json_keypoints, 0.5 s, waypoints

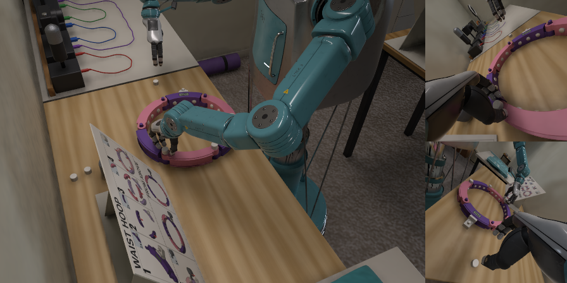R 411 -300 126, 0 -1 -100, 17 98 -1, 53, tips 15 13 125, 21 80 125, 4 81 126. L 461 92 57, -3 0 -100, -50 87 1, 31, tips 15 -24 124, 21 -69 125, 4 -73 126. Base. Camera 555 922 897, -20 -68 -70, -96 27 0
{"right": {"points": [411.6, -299.3, 246.3, 405.0, -335.7, 126.5, 417.6, -264.2, 126.1], "thumb": [15.2, 12.9, 124.5], "index": [21.2, 80.2, 125.4], "middle": [4.4, 80.7, 125.7]}, "left": {"points": [464.9, 92.0, 177.2, 448.6, 114.3, 57.6, 474.0, 69.7, 56.9], "thumb": [14.9, -24.4, 124.1], "index": [21.1, -68.7, 125.5], "middle": [4.2, -72.6, 125.8]}, "base": [0.0, 0.0, 0.000]}

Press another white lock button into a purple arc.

{"right": {"points": [411.5, -299.3, 246.6, 404.9, -335.6, 126.8, 417.5, -264.4, 126.4], "index": [21.1, 80.4, 125.4], "middle": [4.4, 80.8, 125.7]}, "left": {"points": [465.4, 92.8, 192.9, 452.8, 114.5, 72.9, 477.6, 71.0, 72.9], "thumb": [14.8, -24.5, 124.1], "index": [21.1, -69.7, 125.5], "middle": [4.2, -69.6, 125.8]}}
